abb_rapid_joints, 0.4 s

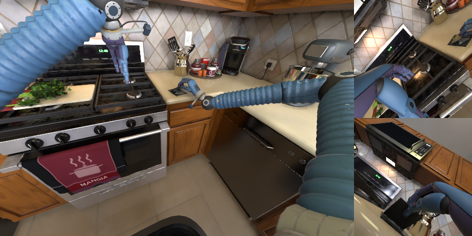R joints -50 114 37 111 -59 -48 154, 840 -394 46, 90 28 -35, 33 10 94, 0, tips 15 35 144, 23 49 142, 5 50 141, -11 52 137. L joints 98 17 -57 106 58 -116 71, 677 -55 201, 0 0 -100, -100 0 0, 116, tips 15 27 139, 23 -111 142, 6 -111 142, -11 -112 137. Torso joints 229. Camera 147 -41 367, 71 -36 -61, -40 -91 6
T_ROB_R: MoveAbsJ [-49.5,114.2,37.0,110.9,-58.8,-47.7,154.2], vmax, fine, tool0;
T_ROB_R: g_MoveTo 0.0;
T_ROB_R: Set_thumb [14.5,34.7,143.7];
T_ROB_R: Set_index [23.3,49.4,142.1];
T_ROB_R: Set_middle [5.4,50.0,141.2];
T_ROB_R: Set_ring [-10.6,52.1,137.1];
T_ROB_L: MoveAbsJ [98.3,17.0,-56.9,106.2,57.6,-115.7,70.9], vmax, fine, tool0;
T_ROB_L: g_MoveTo 116.2;
T_ROB_L: Set_thumb [15.1,26.8,138.8];
T_ROB_L: Set_index [23.0,-110.9,142.2];
T_ROB_L: Set_middle [6.0,-110.8,142.1];
T_ROB_L: Set_ring [-10.5,-111.5,137.5];
Set_torso [229.4];

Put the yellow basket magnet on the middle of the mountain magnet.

T_ROB_R: MoveAbsJ [-49.5,114.2,37.0,110.9,-58.7,-47.6,154.2], vmax, fine, tool0;
T_ROB_R: g_MoveTo 2.7;
T_ROB_R: Set_thumb [14.5,33.7,143.7];
T_ROB_R: Set_index [23.3,50.6,142.3];
T_ROB_R: Set_middle [5.5,51.1,141.3];
T_ROB_R: Set_ring [-10.6,54.1,137.0];
T_ROB_L: MoveAbsJ [98.3,17.0,-56.9,106.3,57.6,-115.7,70.9], vmax, fine, tool0;
